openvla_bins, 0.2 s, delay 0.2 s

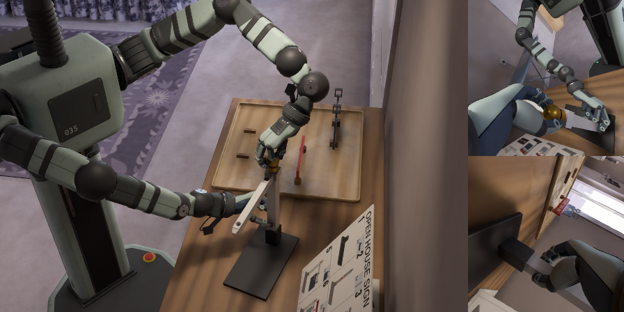R 98 164 1473, 83 55 -7, 45 -60 66, 19, tips 13 23 104, 20 54 106, 5 55 105, -9 36 47. L 91 8 1332, 4 76 65, 87 -35 35, 29, tips 15 -18 105, 20 -58 105, 5 -60 105, -8 -34 50. Base. Camera 1918, -5 -76 -65

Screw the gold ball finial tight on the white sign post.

128 128 128 128 128 128 12 128 128 128 128 128 128 128 128 128 128 128 128 128 128 128 125 65 74 124 128 128 128 128 128 128 128 128 128 128 128 129 128 128 128
